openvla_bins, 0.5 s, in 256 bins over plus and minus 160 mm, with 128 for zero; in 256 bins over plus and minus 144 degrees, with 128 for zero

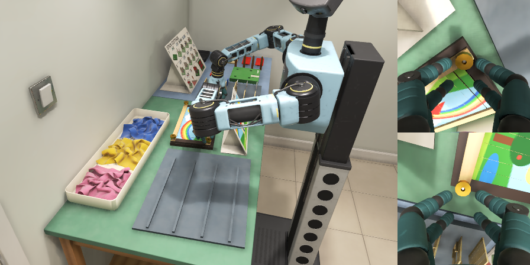R 87 -174 1569, -3 78 62, -100 3 -9, 31, tips 19 -23 131, 19 24 131, -19 23 131, -19 -23 131. L 28 17 1315, -8 80 60, -69 39 -61, 31, tips 19 23 131, 19 -24 131, -19 -23 131, -19 23 131. Base. Camera 798, 2 -83 -56

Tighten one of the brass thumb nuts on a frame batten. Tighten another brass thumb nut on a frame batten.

129 141 136 128 128 128 69 128 128 128 128 128 128 128 128 128 128 128 128 130 129 128 128 133 131 44 128 123 128 128 133 128 128 132 128 128 124 128 128 128 128
